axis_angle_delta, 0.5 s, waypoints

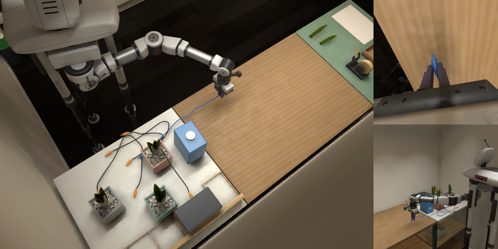R 402 640 75, 7 2 -100, 95 31 7, 13. Base. Camera 1112 162 1465, -39 16 -91, 31 95 4

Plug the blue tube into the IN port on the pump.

position: -1.6 5.0 1.2; rotation: 0.95 0.29 0.07 16.1; gripper: 0.0
base: 0.0 0.0 0.0
